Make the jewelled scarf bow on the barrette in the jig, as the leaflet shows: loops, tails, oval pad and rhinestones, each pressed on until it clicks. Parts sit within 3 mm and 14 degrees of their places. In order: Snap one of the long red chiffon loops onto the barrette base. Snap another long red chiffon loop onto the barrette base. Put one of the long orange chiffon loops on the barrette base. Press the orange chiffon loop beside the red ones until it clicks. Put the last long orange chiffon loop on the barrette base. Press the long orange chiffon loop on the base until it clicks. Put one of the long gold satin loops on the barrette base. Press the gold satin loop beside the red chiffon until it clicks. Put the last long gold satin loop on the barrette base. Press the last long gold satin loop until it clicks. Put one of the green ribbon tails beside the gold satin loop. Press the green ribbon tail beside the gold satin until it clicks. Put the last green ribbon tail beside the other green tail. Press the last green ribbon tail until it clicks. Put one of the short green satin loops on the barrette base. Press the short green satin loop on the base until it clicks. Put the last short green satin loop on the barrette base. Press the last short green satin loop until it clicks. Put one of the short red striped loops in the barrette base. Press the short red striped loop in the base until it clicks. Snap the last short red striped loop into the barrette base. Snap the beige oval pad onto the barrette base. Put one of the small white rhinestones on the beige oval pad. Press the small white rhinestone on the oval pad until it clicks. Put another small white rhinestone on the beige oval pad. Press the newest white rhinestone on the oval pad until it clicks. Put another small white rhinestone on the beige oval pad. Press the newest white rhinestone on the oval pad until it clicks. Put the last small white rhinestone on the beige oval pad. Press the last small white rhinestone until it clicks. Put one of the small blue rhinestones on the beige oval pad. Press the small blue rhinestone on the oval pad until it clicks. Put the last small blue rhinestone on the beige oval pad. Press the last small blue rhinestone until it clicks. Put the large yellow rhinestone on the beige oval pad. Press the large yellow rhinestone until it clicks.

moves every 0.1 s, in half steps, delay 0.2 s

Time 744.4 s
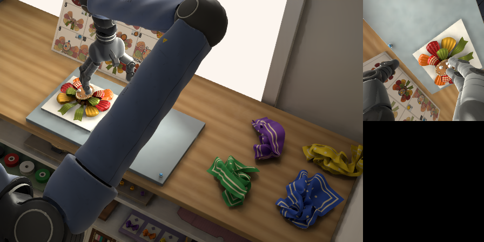C547 R473825603502600501408502461120t500428677i515570678m485571678e530697520

R486506521i500501501e482506518
R487504517
R489504513m500501500
R492504510
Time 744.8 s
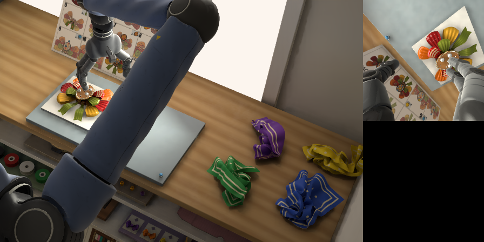C547 R470826608502600501408502461119t500428677i515571678m485569678e526698524

R495504505
R496502501
Ri500499499
hold
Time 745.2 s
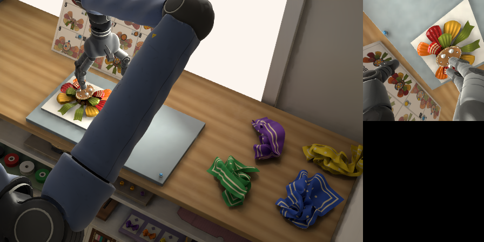C547 R469827610502600501408502461120t500428677i515571679m485570678e525699525

hold
Rm500500501
hold
R498498500
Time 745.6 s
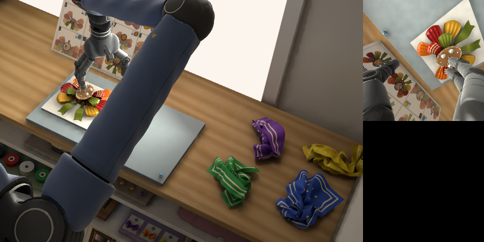C547 R469828610502600501408502461120t500428677i515570678m485571678e526699525

hold
R500500500
hold
R500500500
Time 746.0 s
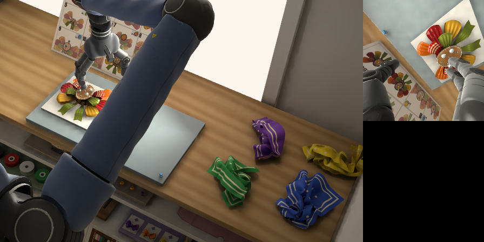C547 R469828610502600501408502461120t500428677i515570678m485571679e526699525

R498502500
Rm500500499
R498502498
R498502498
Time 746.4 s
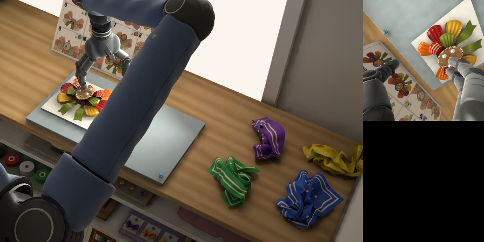C547 R469828610502600501408502461120t500428677i515570678m485571679e526700525

R498502498
hold
hold
hold
